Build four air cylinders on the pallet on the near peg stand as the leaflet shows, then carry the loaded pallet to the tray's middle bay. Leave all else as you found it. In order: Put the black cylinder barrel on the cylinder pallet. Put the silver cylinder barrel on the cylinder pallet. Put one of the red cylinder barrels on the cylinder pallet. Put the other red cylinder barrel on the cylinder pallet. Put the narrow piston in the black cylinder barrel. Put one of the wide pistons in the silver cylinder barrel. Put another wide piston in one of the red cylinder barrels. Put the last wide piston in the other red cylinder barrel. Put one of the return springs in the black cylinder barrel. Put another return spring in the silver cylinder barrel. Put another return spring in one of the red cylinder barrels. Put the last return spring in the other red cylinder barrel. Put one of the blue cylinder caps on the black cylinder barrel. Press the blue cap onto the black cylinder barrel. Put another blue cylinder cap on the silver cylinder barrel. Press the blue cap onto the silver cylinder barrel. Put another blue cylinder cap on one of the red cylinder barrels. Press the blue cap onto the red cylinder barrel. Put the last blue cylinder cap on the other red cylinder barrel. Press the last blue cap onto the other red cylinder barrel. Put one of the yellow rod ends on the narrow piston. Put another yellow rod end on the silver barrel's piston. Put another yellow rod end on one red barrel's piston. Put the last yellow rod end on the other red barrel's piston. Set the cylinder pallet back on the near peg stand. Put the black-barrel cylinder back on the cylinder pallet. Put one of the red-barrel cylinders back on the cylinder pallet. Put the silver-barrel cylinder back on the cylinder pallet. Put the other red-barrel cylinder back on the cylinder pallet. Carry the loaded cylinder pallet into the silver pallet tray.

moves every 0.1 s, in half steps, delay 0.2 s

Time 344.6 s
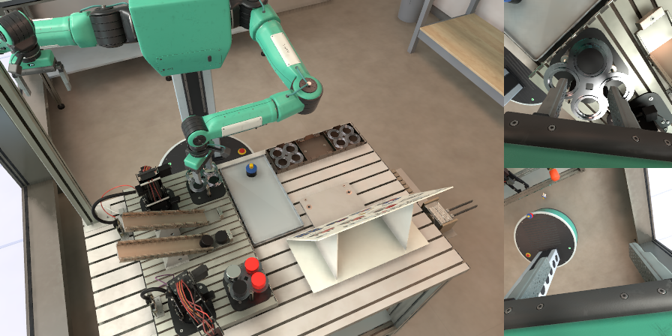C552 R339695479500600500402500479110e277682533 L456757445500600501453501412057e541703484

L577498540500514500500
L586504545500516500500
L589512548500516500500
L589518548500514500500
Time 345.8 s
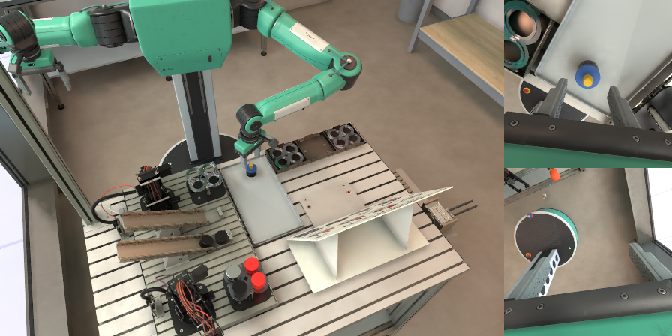C552 R339695479500600500402500479110e277682533 L495768465499600500432500427057e576704512

hold
hold
L501510501
L501524501
L501538501
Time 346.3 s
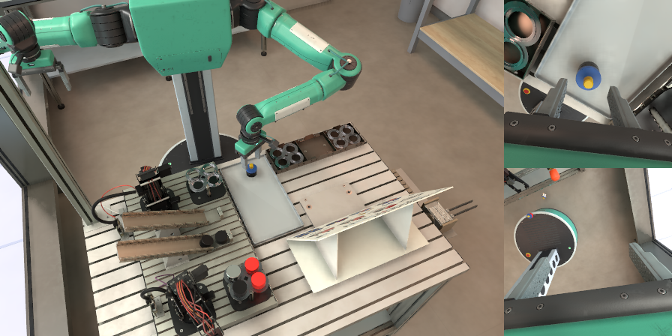C552 R339695479500600500402500479110e277682533 L495768465500600500432500427057e575705513

L501546501499500499500
L501538501
L500524503
L501510501
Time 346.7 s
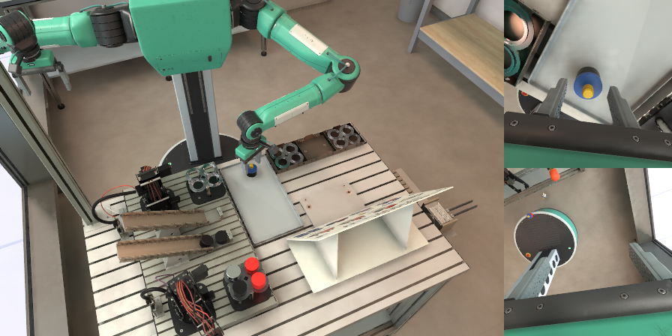C552 R339695479500600500402500479110e277682533 L496775465500600500432500427057e575708513

L503504503
hold
hold
L501498501500500500471
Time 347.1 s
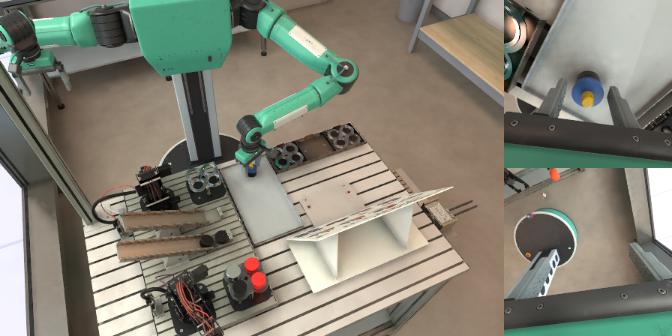C552 R339695479500600500402500479110e277682533 L495779465500600500432500427057e574710513

hold
hold
hold
hold
